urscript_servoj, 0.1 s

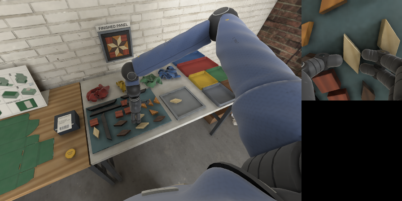R joints 96 29 -117 116 -66 -6 12, 629 -95 824, 0 0 -100, -96 29 0, 34, tips 0 -29 159, 15 28 161, -15 27 161. Torso joints 722. Camera 132 -30 1536, 63 -21 -74, -31 -95 0
servoj([1.6721, 0.5060, -2.0446, 2.0260, -1.1513, -0.1089, 0.2026])
rq_move(198)
set_thumb([0.000, -0.029, 0.159])
set_index([0.015, 0.028, 0.161])
set_middle([-0.015, 0.027, 0.161])
set_torso([0.722])

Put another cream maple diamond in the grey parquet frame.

rq_move(213)
set_thumb([0.000, -0.024, 0.159])
set_index([0.015, 0.023, 0.161])
set_middle([-0.015, 0.022, 0.161])
